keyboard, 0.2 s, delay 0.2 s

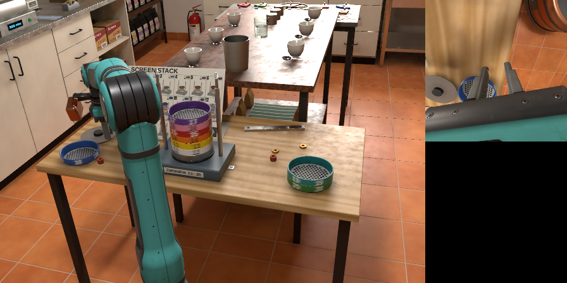R -413 722 1364, 1 100 0, 4 0 -100, 30. Base. Camera 876, -3 49 87, 100 6 0

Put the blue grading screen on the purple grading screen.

> a40 f21 w10 q1
